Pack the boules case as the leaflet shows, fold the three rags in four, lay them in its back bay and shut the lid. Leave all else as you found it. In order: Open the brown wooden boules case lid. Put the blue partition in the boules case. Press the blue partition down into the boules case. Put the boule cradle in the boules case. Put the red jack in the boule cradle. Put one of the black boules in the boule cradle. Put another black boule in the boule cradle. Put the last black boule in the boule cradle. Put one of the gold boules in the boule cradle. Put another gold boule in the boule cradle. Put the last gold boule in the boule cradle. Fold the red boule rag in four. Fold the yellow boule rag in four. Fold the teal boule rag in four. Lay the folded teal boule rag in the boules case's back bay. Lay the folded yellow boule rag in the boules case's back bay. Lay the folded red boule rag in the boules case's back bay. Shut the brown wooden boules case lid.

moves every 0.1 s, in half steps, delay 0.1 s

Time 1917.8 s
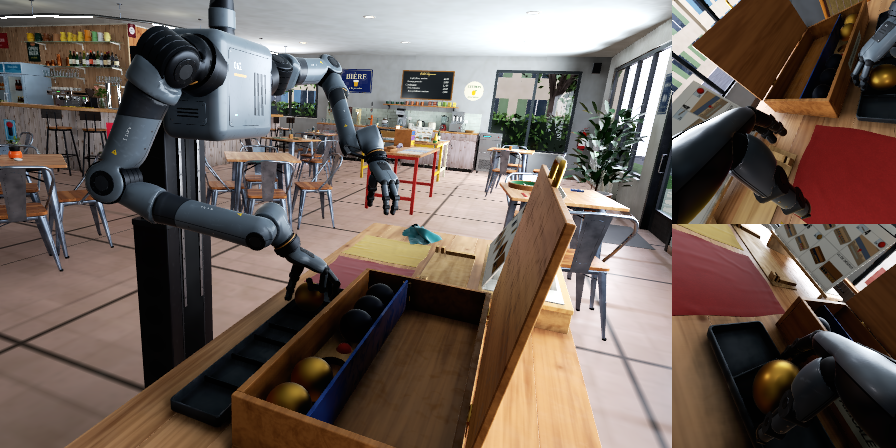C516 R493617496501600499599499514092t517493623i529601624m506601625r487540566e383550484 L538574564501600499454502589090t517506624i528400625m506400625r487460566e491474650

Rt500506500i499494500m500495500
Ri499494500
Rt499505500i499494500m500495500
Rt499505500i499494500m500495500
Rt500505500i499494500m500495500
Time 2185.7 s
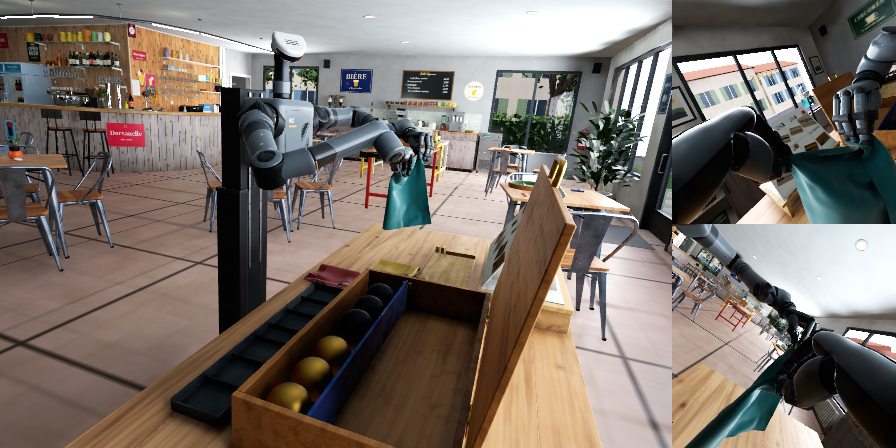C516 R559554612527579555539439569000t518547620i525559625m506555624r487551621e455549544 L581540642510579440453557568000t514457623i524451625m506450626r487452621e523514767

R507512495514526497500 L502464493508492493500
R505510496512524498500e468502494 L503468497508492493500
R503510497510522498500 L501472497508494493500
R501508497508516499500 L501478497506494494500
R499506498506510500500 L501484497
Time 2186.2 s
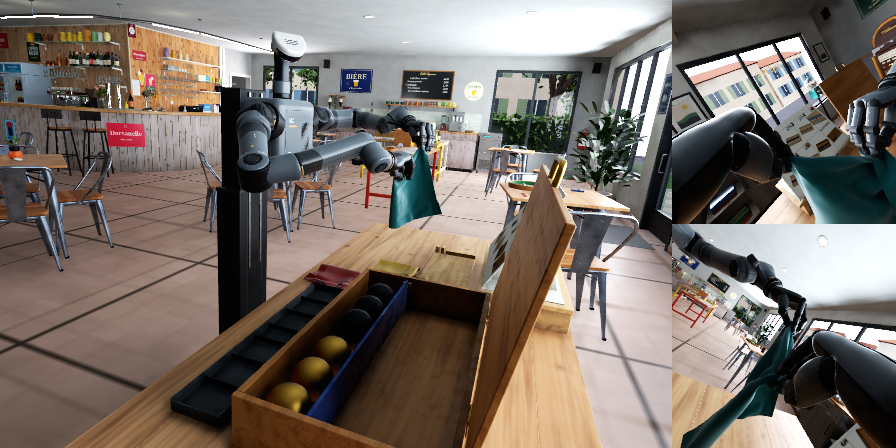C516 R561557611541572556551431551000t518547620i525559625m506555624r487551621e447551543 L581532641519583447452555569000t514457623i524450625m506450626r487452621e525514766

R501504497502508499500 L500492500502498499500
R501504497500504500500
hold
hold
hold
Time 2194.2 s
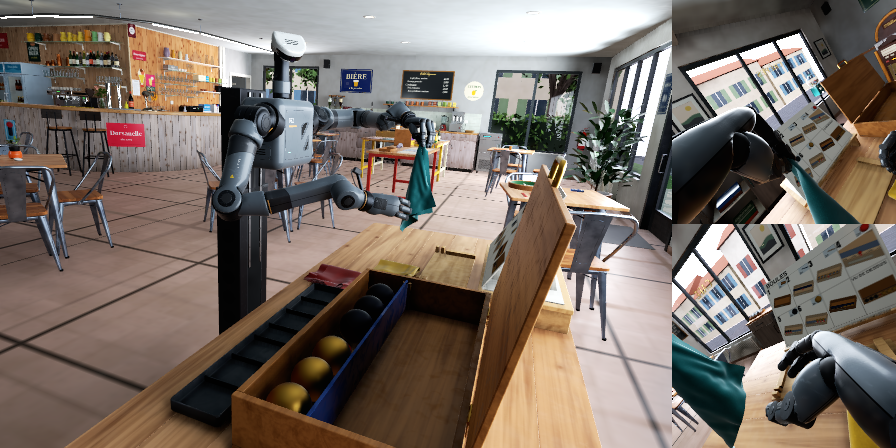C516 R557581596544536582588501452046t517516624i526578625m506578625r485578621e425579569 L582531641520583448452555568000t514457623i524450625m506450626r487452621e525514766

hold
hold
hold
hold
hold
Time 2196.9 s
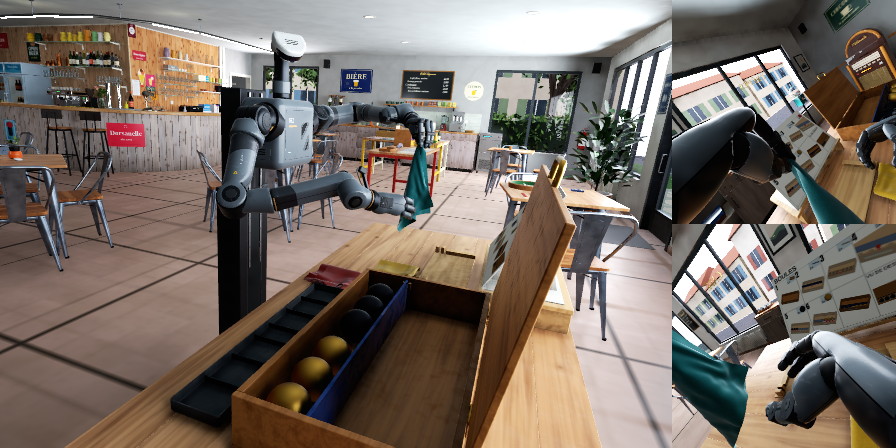C516 R560579596534537586593501463046t517516624i526578625m506578625r485578621e432573560 L580531641512583446469555577000t514457623i524451625m506449626r487452621e525507765

R514492497498486501500i500499500 L493500498501526496500e514516491
R516494496498486501500e531482480 L493502498501526497500
R516494496496488501500 L493500498501526497500
R515492499496488501500t500501500m500499500 L494500500501526497500
R512492504498488501500i500499500 L494498500503526497500
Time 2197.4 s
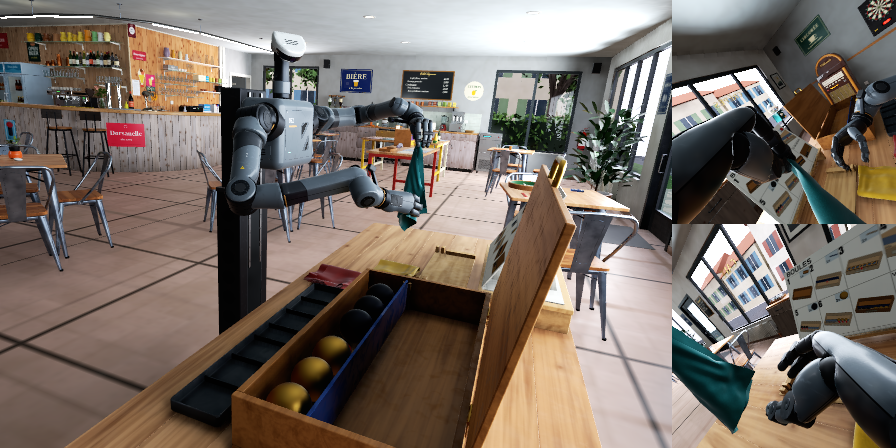C516 R564577595523540589597501475044t517516624i526577625m506577625r485577621e440570556 L577531641502583444490556582000t514457623i524451625m506449626r487452621e529514762

R513492506498488501500r500499500 L494500500505526496500
R513496508496488501500 L493500498505526496500
R514498510496488499500m500499500 L493500498504526499500
R512498510497490499500t500501500i500499500 L493500498506526498500
R512498510498490501500t500501500i500499500r500499500 L496498499505526496500
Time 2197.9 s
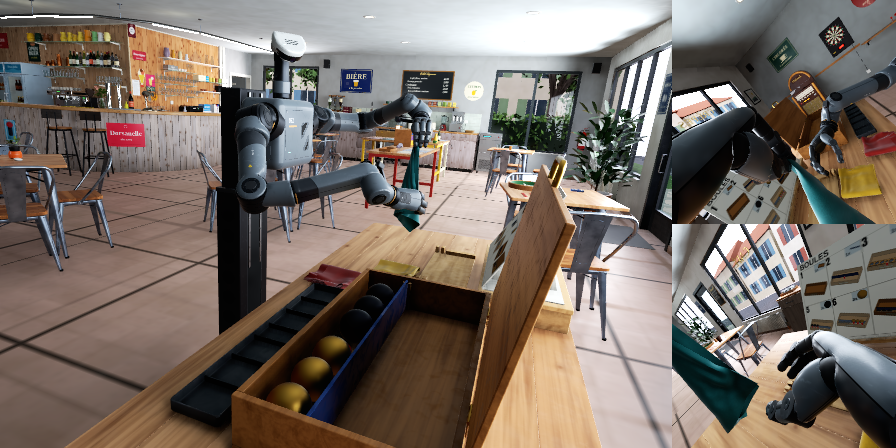C516 R567576597512543590599500486043t517517624i526576625m506576625r485576621e448568556 L575531642491585448511553584000t513456623i524451624m506449626r487452621e535520756

R512498510498490501500 L495496498505526496500
R512496509496490499500 L495498498503524497500
R511498507496492501500 L495500498503520497500
R509498507498492501500m500499500 L494500500504518499500
R506498506t500501500 L496500501504512499500
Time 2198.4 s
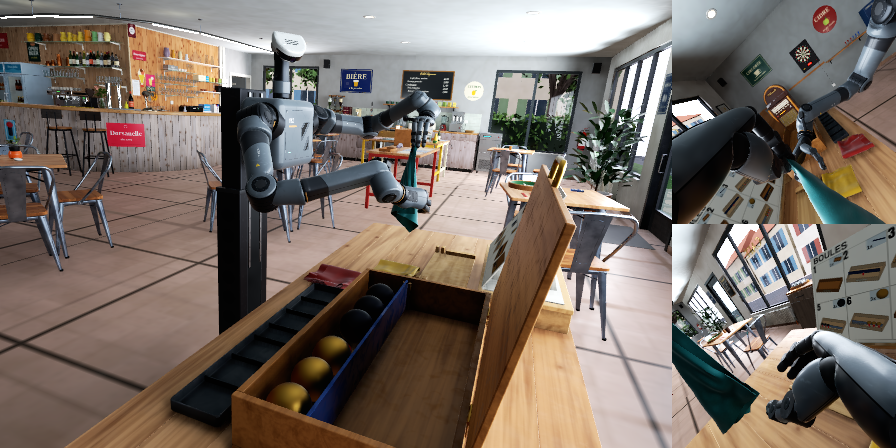C516 R570576600504545589600501495041t517518624i526576625m506576625r485576621e455567556 L573531642484587454531549582000t513456623i524451624m506448626r487452621e540523748

R503498503500496500500 L498500501502508499500
R501498502
L499500498500502500500
hold
hold
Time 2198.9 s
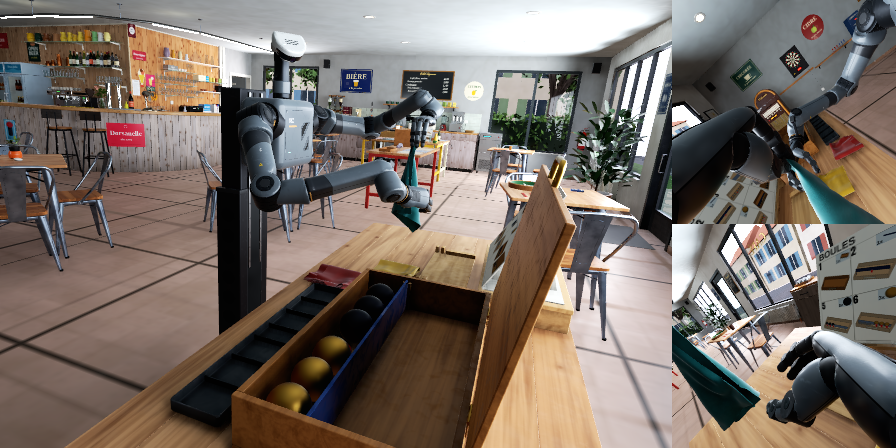C516 R571575600502545589600501497040t517518624i526576625m506575625r485576621e456566556 L573531642481588456535548580000t513456623i524451624m506448626r487452621e541524747

hold
hold
hold
hold
hold
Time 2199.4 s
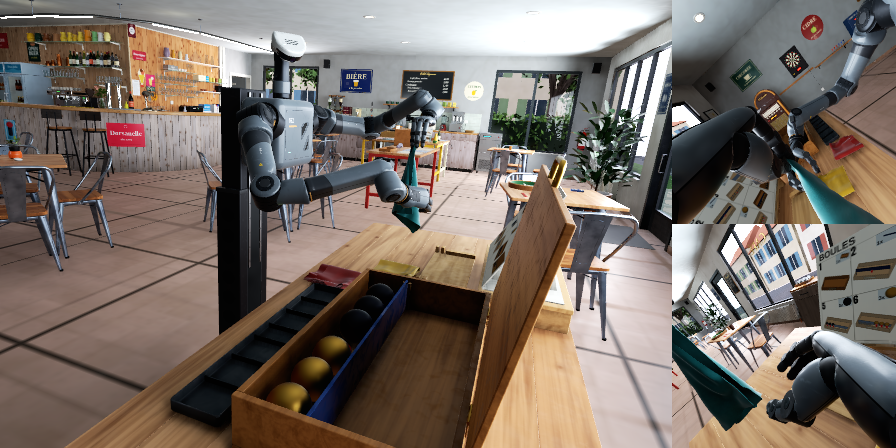C516 R571575600502545589600501497040t517518624i526576625m506575625r485576621e456566556 L573531642482588456535548580000t513456623i524451624m506448626r487452621e541524747

hold
hold
hold
hold
hold
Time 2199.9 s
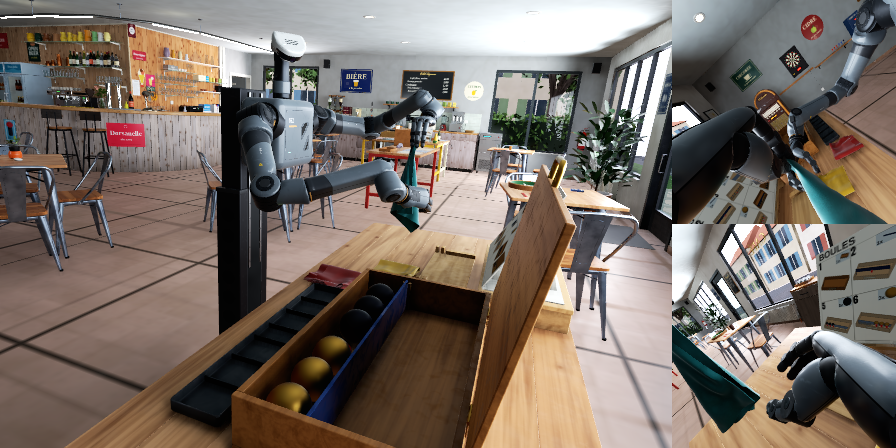C516 R571575600502545589600501497040t517518624i526576625m506575625r485576621e456566556 L573531642482588456535548580000t513456623i524451624m506448626r487452621e541524747

hold
hold
hold
hold
hold
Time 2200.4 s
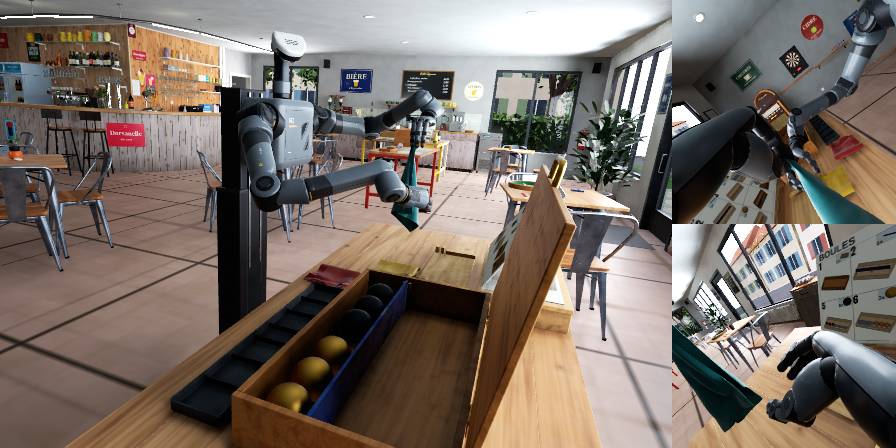C516 R571575600502545589600501497040t517518624i526576625m506575625r485576621e456566556 L573531642482588456535548580000t513456623i524451624m506448626r487452621e541524747

hold
hold
hold
hold
hold
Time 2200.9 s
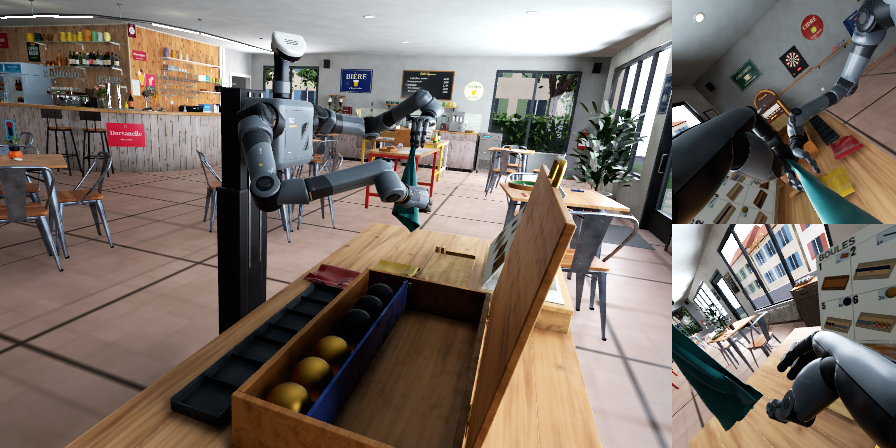C516 R571575600502545589600501497040t517518624i526576625m506575625r485576621e456566556 L573531642482588456535548580000t513456623i524451624m506448626r487452621e541524747

hold
R499502504i500499500r500499500
R498504511t500501500i500498500m500499500
R497506520t500504500m500498500r500499500
R499508526t500502500i500498500r500498500
R499510532t500504500i500498500
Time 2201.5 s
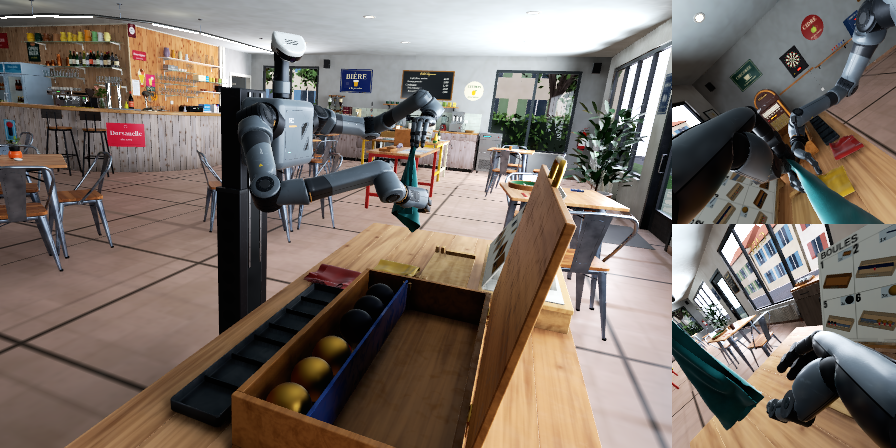C516 R570576603502545589600501497037t517520624i526574625m506573625r485575621e456567557 L573531642482588456535548580000t513456623i524451624m506448626r487452621e541524747

R498510535t500508498i500495499m500497499r500498500
R500508534t500501500i500499500m500499500
R498508530r500499500
R497508527r500499500
R497506520t500499500
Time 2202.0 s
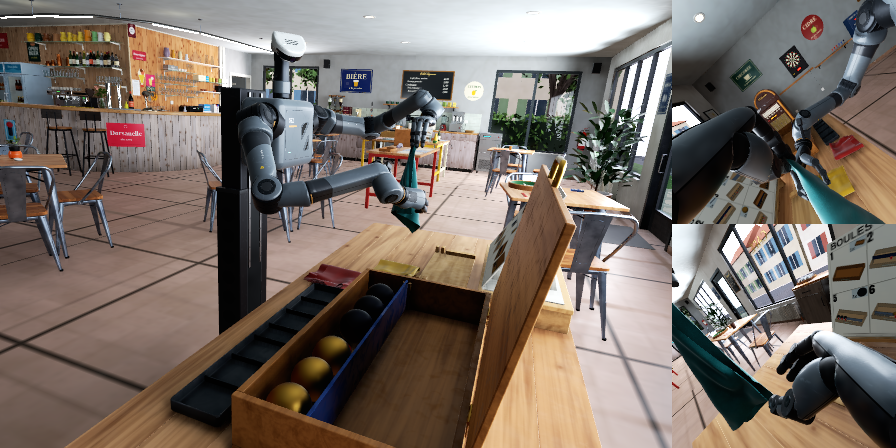C516 R570579612502545590600501497032t517523623i526571625m506572625r485572621e456569559 L573531642482588456535548580000t513456623i524451624m506448626r487452621e541524747

R497504516i500499500m500499500
R500504511
R500502506
hold
hold
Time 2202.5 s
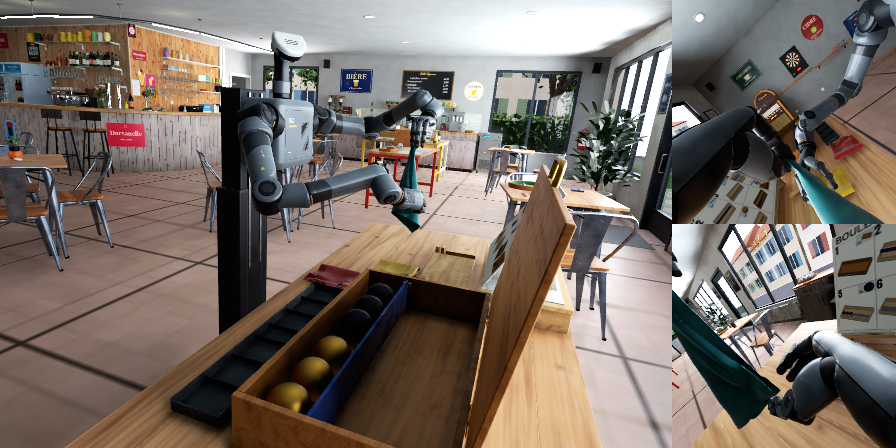C516 R570580615502545589600501497032t517523623i526571625m506571625r485572621e456570560 L573531642482588456535548580000t513456623i524451624m506448626r487452621e541524747

hold
hold
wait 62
R497500503
R495500508r500499500
R490498514
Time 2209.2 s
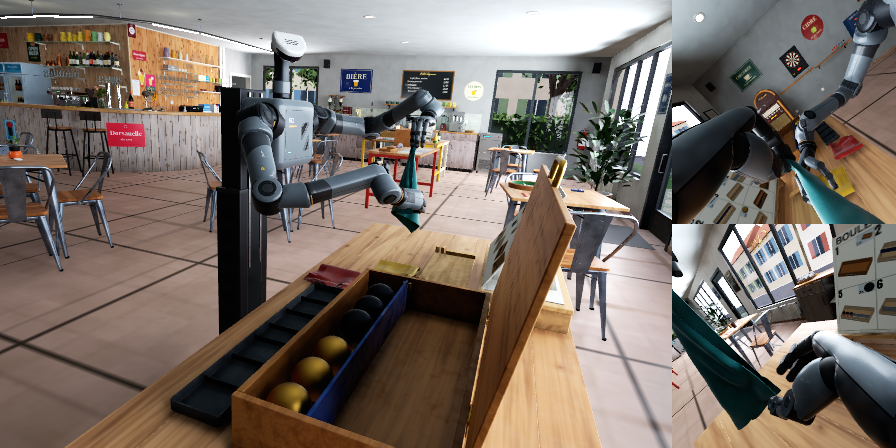C516 R570580616502545589600501497031t517523623i526571625m506571625r485572621e455570560 L573531642481588456535548580000t513456623i524451624m506448626r487452621e541524747

R489498517
R490502519t500504500i500498500m500498500
R492504520t500501500i500499500m500499500
R496506518
R500508519
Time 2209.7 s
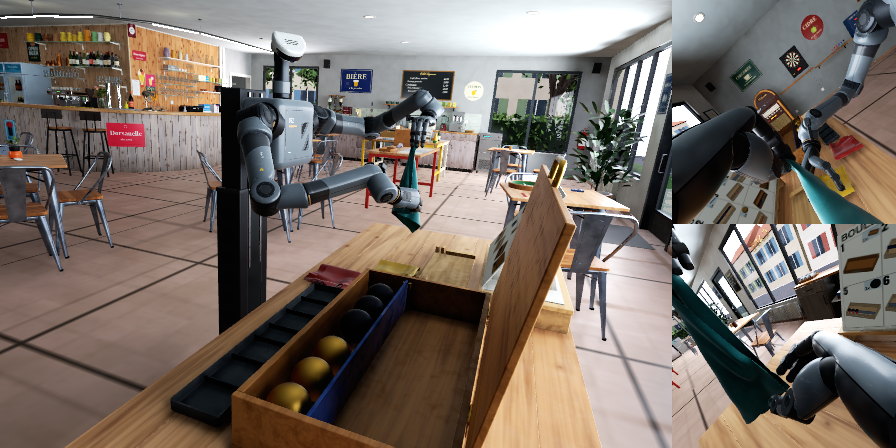C516 R567580620502545589600501497028t517525623i526569625m506570625r485571621e454572561 L573531642482588456535548580000t513456623i524451624m506448626r487452621e541524747

R502508516
R500508513
R499506509
R500502506
R501500504
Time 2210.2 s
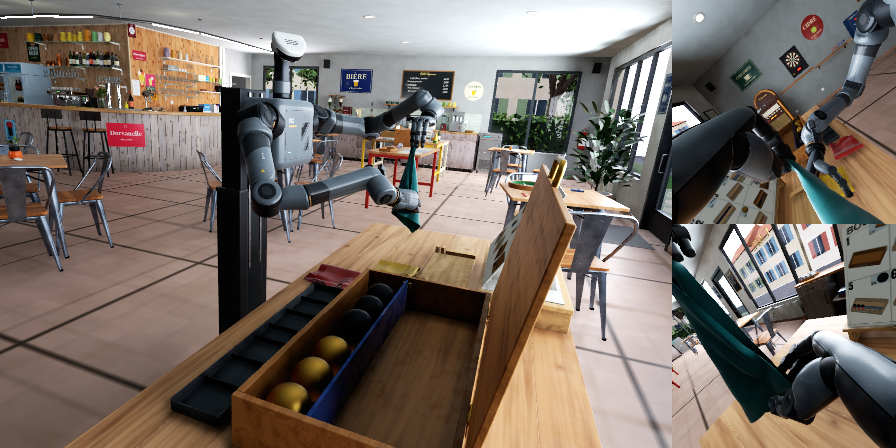C516 R568582624502545589600501497029t517524623i526569625m506570625r485571621e454573562 L573531642482588456535548580000t513456623i524451624m506448626r487452621e541524747

hold
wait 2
Rm500499500r500497500
R502500499t500507499i500496499m500497499r501494500
Rt500501500i500498500m500497500r500498500
R502498499t500503500i500496500m500495500r500495500
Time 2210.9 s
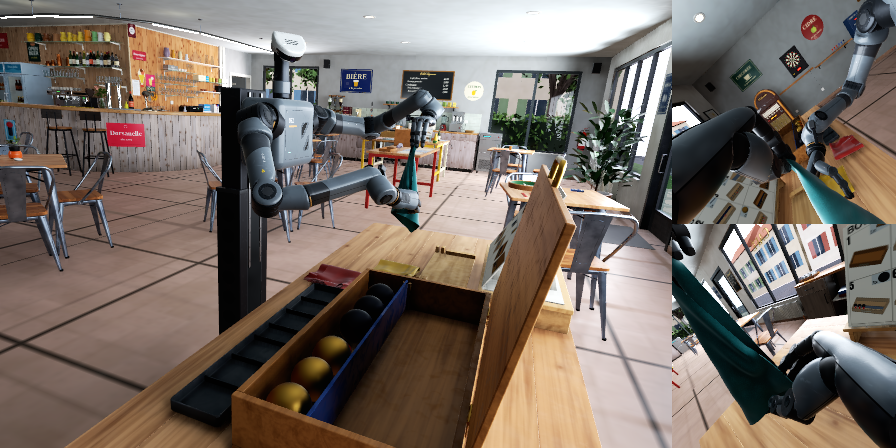C516 R568582624502545589600501497024t517527623i525568624m506568624r486567621e455573562 L573531642482588456535548580000t513456623i524451624m506448626r487452621e541524747

R502498499t500502501r500495500
R502498499t500506500i500496500m500495500
R503500501t500504500i500496500m500495500r500495500
R503500501t500504500i500496500m500495500r500495500
R503500501t500504500i500496500m500495500r500495500
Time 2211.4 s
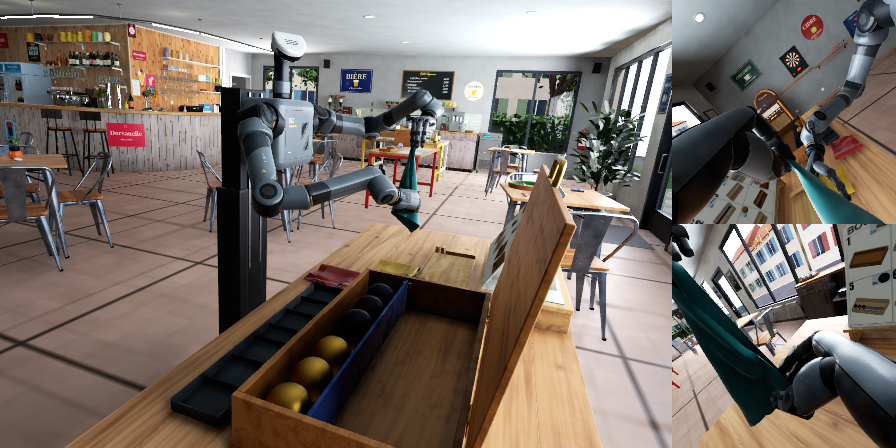C516 R569582624502545589600501497014t517531623i525562624m506561625r486560621e455572563 L573531642482588456535548580000t513456623i524451624m506448626r487452621e541524747

R502498499t500504500i500496500m500495500r500495500
R502500499t500504500i500496500m500495500r500495500
Rt500504500i500496500m500495500r500495500
Rt500504500i500496500m500496500
Rt500504500i500495500m500496500r500497500
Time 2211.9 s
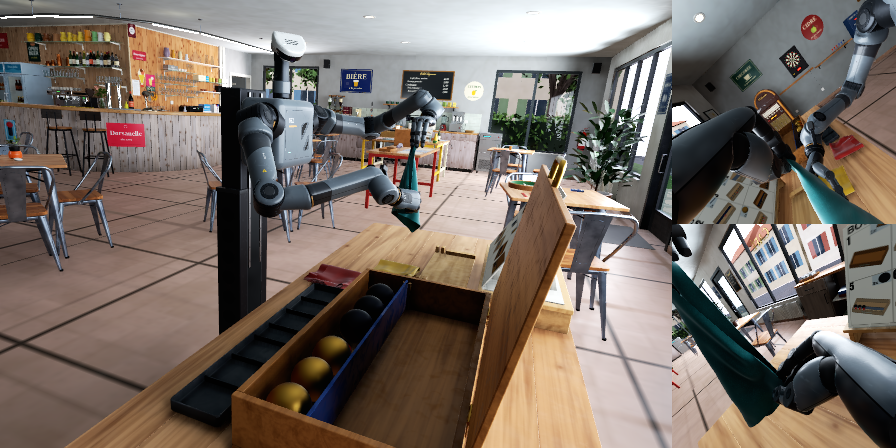C516 R569582624502545589600501497001t517537624i524557625m506553625r487552621e456572563 L573531642482588456535548580000t513456623i524451624m506448626r487452621e541524747

Rt500504500i500495500m500494500r500496500
Rt500506500i499494500
Rt500503499i499494499
Rt501515495i499492497m500494496
Rt503529488i499484493m500490494
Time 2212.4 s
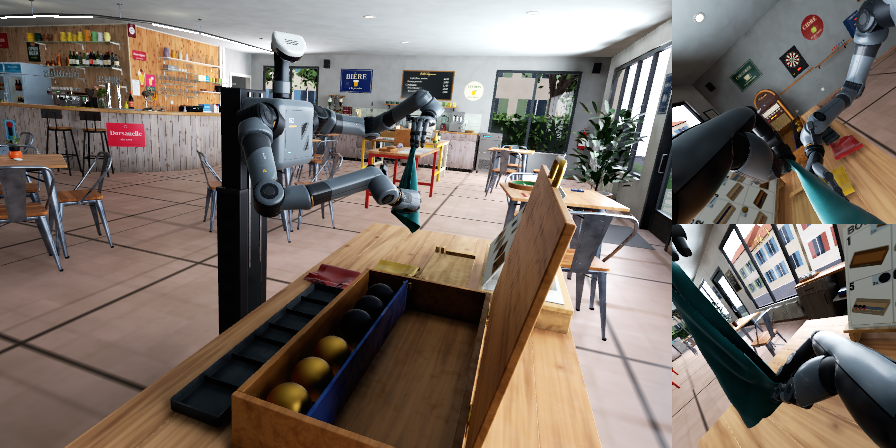C516 R569582624502545589600501497000t517536625i524552625m506550627r487548621e456572563 L573531642482588456535548580000t513456623i524451624m506448626r487452621e541524747

Rt506541479i498478489m500486492
Rt506542479i498477489
hold
hold
Rt507540478
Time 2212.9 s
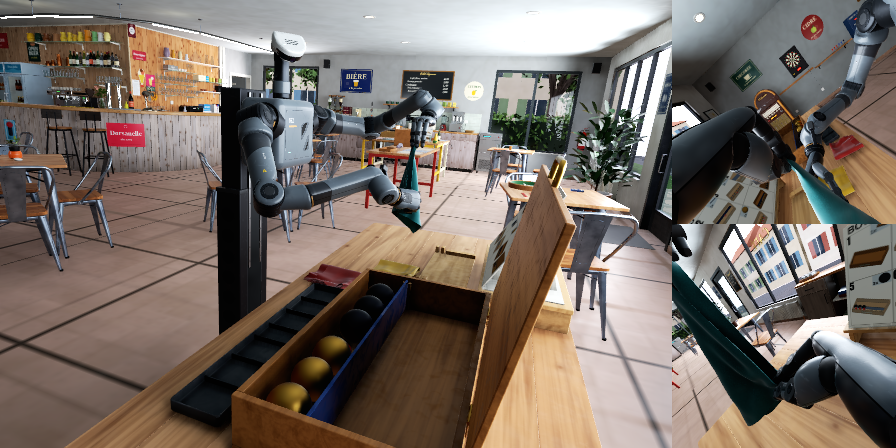C516 R569582624502545589600501497000t516539625i524552625m506551626r487548621e456572563 L573531642482588456535548580000t513456623i524451624m506448626r487452621e541524747

hold
hold
hold
hold
hold
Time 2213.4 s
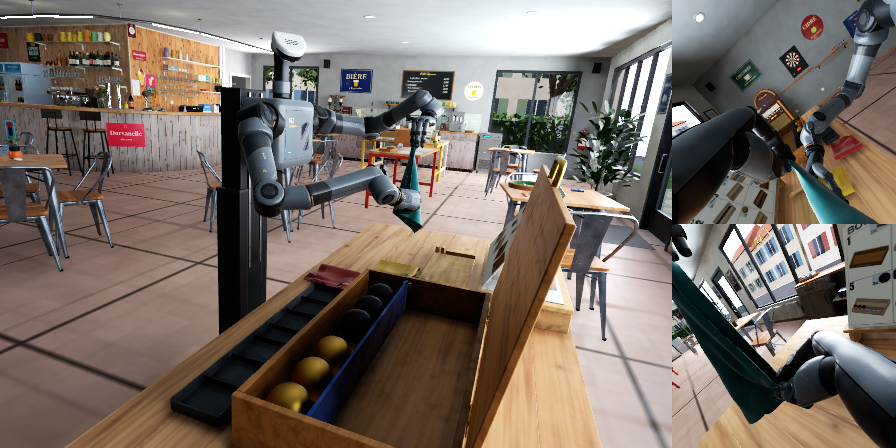C516 R569582624502545589600501497000t516539624i524552625m506551626r487548621e456572563 L573531642482588456535548580000t513456623i524451624m506448626r487452621e541524747

hold
hold
hold
hold
hold
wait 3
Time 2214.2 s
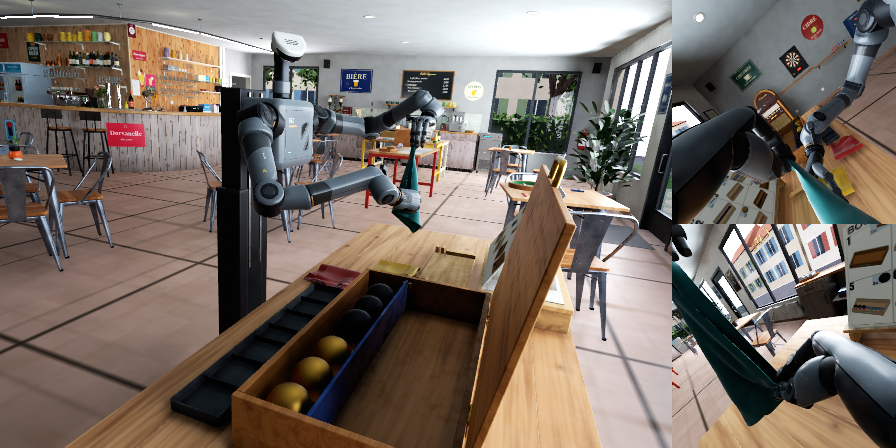C516 R569582624502545589600501497000t516539624i524552625m506551626r487548621e456572563 L573531642482588456535548580000t513456623i524451624m506448626r487452621e541524747

hold
hold
hold
hold
hold
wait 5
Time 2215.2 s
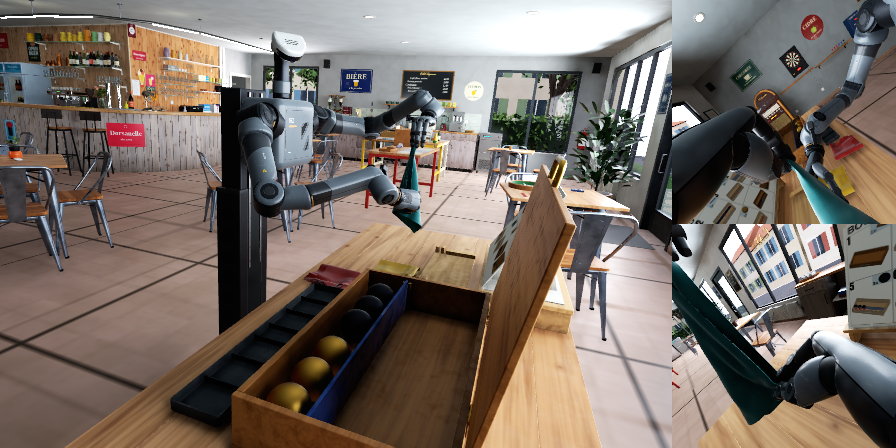C516 R569582624502545589600501497000t516539624i524552625m506551626r487548621e456572563 L573531642482588456535548580000t513456623i524451624m506448626r487452621e541524747

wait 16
R499496498496502499500 L501500502500496500500
R499494496494502500500 L504502505502490499500
R498492494492502501500 L505504509504484499500
R500490494489502500500 L505506509504478499500
R501488491485504501500 L505508509504474501500e479476531
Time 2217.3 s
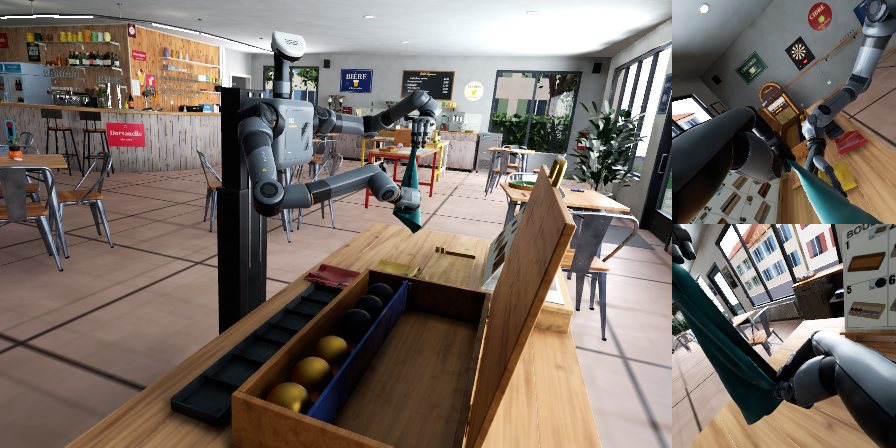C516 R569581623503550586600501496000t516539624i524552625m506551626r487548621e456571561 L574532643487589456526546585000t513456623i524451624m506448626r487452621e539522751

R500488489485504501500e503484484 L506508511506474500500
R500488487485504501500 L504508511506472498500
R499486485485504499500 L502510512506472498500
R500488487485504501500 L504510511506472500500
R500488489485504501500 L506508511504472501500
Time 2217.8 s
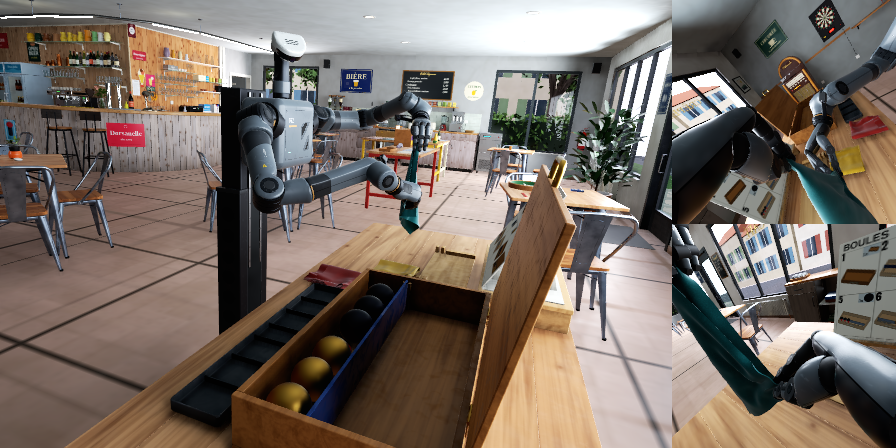C516 R569578619506562579600501492000t516539624i524552625m506551626r487548621e457567558 L576535645498591459504541591000t513456623i524451624m506448626r487452621e532514759

R500490489483504500500 L508512510504472499500
R500488489483504500500 L509514514506472500500
R498480490480506497500 L510514516506472500500
R497478491477510496500 L510512516506472500500
R495478493477510496500 L510516516507472502500
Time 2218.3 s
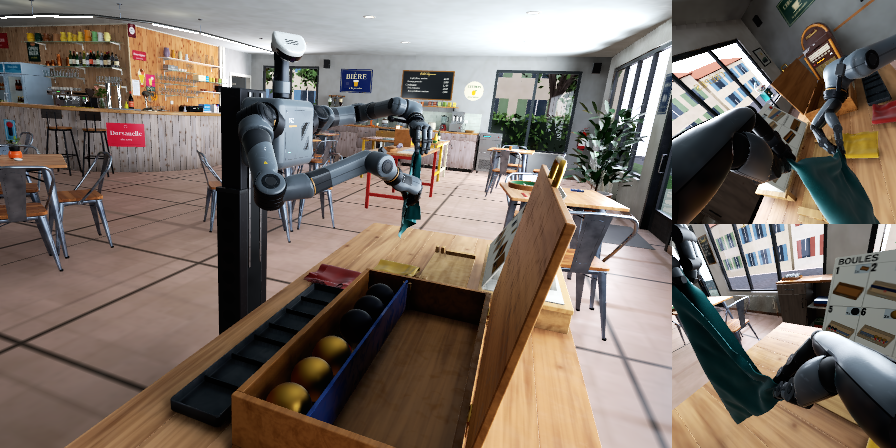C516 R569574616512574566599497486000t516539624i524552625m506551626r487548621e458565555 L579539649508593465480536591000t513456623i524451624m506448626r487452621e526508764

R497480492477510496500 L511518517505472502500
R497480492477510496500 L512520517505472502500
R496478495477510496500 L512518515507472502500
R495478493476510494500 L514518514507472502500
R497478492475510494500 L513518512505472502500
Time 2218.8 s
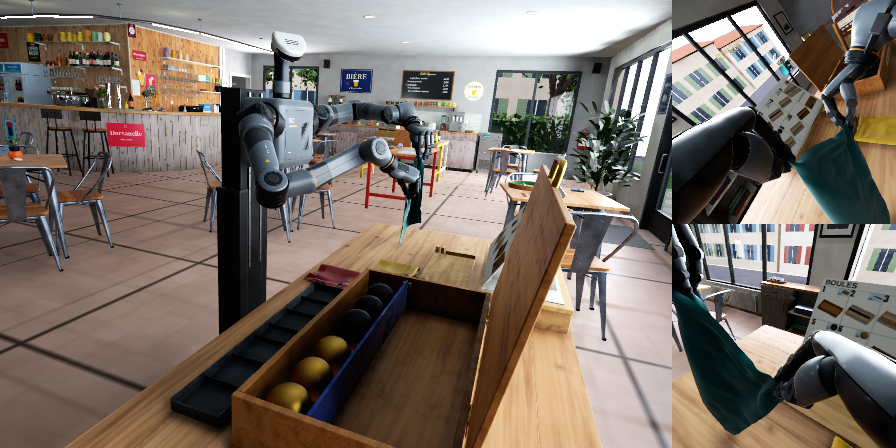C516 R568569613521586547597489478000t516539624i524552625m506551626r487548621e459563555 L583544653514595473456530585000t513456623i524451624m506448626r487452621e524506766

R500478494475510496500 L513518512505472502500
R501476496476508498500 L511518513505472502500
R501478497475508503500 L511518513505472502500
R501474497472506506500 L510520511506472504500
R504474499472506506500 L510520511506472504500
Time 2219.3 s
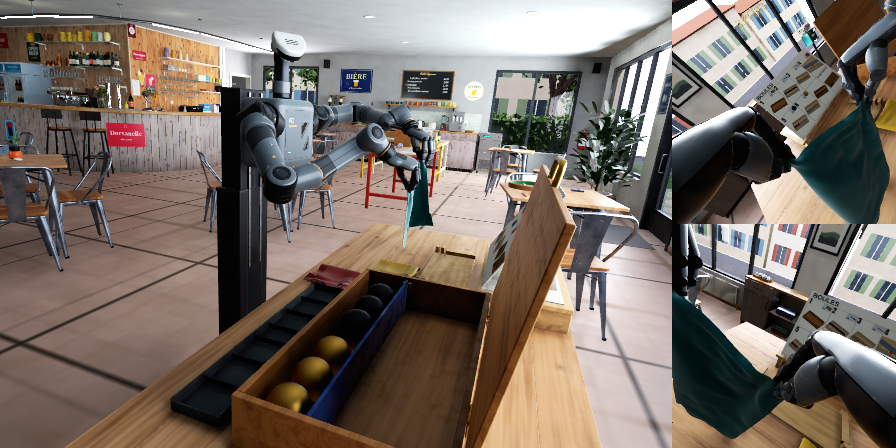C516 R569562611523594524595483474000t516539624i524552625m506551627r487548621e467558554 L587549656517597482435525572000t513456623i524451624m506448626r487452621e525508766

R504474499473506508500 L510520511505474502500
R504474499473508508500 L510520511505474502500
R503476497473506508500 L510518509505474502500
R501480497477506506500 L507514508505478502500
R499484498482504504500 L506512506503482503500
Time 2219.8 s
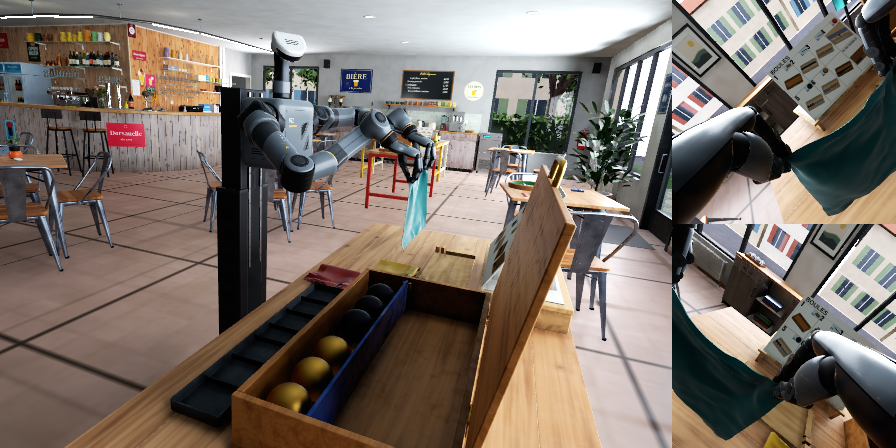C516 R569556610518598499595482473000t516539624i524552625m506551627r487548621e479550556 L590554659517598490420520556000t513456623i524451624m506448626r487452621e528513764

R500488500488502502500 L504508505503488501500
R502490499490502502500 L503506503503492501500
hold
L500500500500498500500
hold
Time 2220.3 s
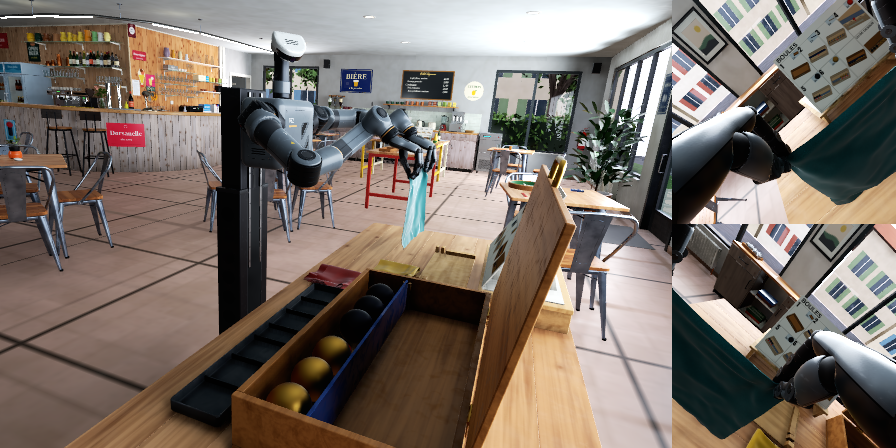C516 R570554609517598492594482472000t516539624i524552625m506551627r487548621e482547557 L591555660517598493416518551000t513456623i524451624m506448626r487452621e529514763

hold
hold
hold
hold
hold
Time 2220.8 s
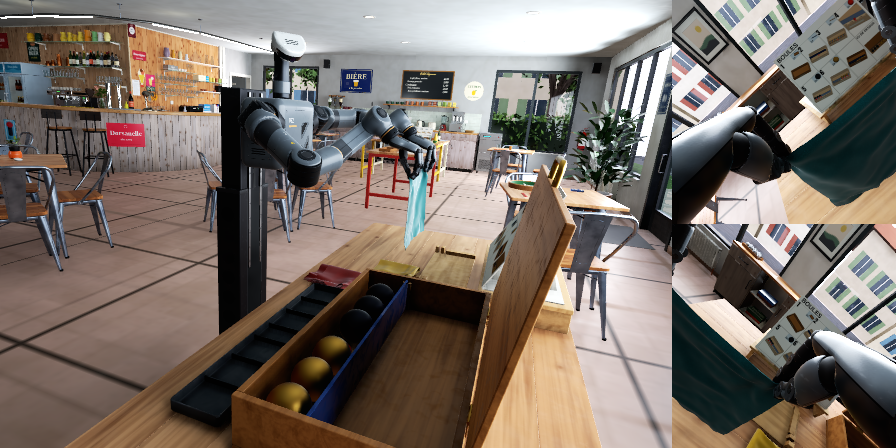C516 R570554609517598492594482472000t516539624i524552625m506551627r487548621e482547557 L591555660517598493416518551000t513456623i524451624m506448626r487452621e529514763

hold
hold
hold
hold
hold
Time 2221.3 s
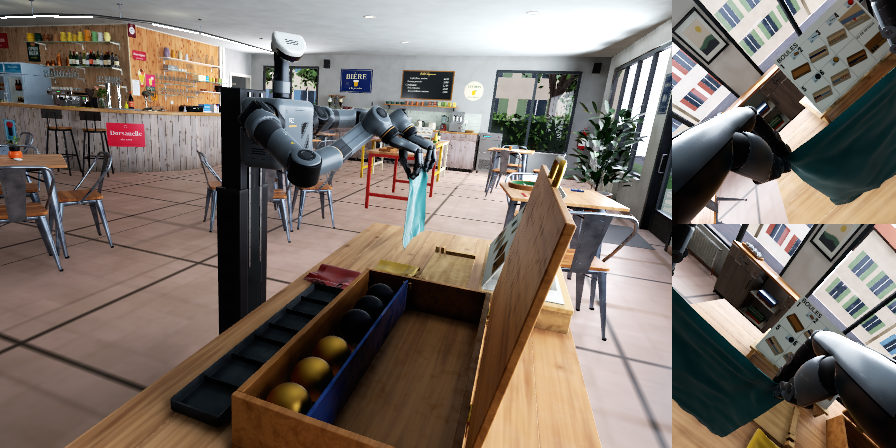C516 R569554610517598492594482472000t516540624i524552625m506551627r487548621e482547557 L591555660517598493416518551000t513456623i524451624m506448626r487452621e529514763

hold
hold
hold
hold
hold
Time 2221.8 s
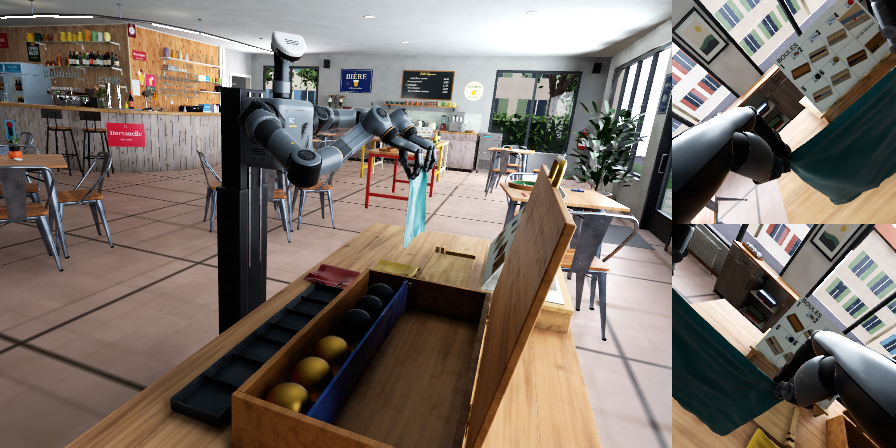C516 R570554609517598492594482472000t516540624i524552625m506551627r487548621e482547557 L591555660517598493416518551000t513456623i524451624m506448626r487452621e529514763

hold
hold
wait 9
R502502499t507539479 L501502497
R506506500501500502500 L505506496
R510512498 L511512494
